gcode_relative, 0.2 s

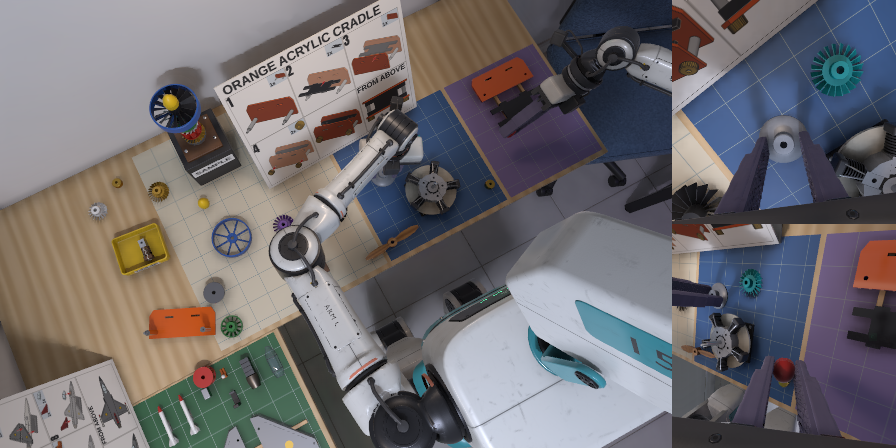R 418 -273 126, -1 50 -87, 1 -87 -50, 25. L 482 -2 24, 0 0 -100, -41 -91 0, 38. Base. Camera 228 259 1124, 17 -9 -98, -45 -89 0

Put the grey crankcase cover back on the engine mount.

T1 G91 G1 X0.0 Y0.0 Z0.0 A0.0 B0.0 C0.0 S0.0
T2 G91 G1 X0.0 Y0.0 Z0.0 A0.0 B0.0 C0.0 S0.0
